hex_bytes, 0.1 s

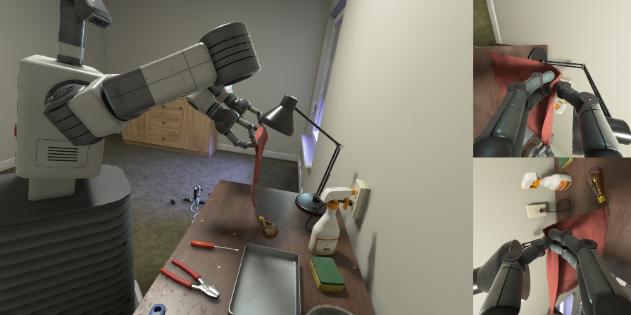R 74 251 837, 81 56 -17, -54 83 11, 0, tips 0 -8 145, 12 3 146, -12 4 146. L 122 240 1061, 81 56 -18, 55 -83 -12, 0, tips 0 6 146, 12 -4 147, -12 -3 147. Camera 1297, 3 35 94, 100 -9 0

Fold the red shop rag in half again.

7FF7A38F189C8007FBFFF8008008008008008008008008007FF85D8F67587F2802FFF800800800800800800800800800
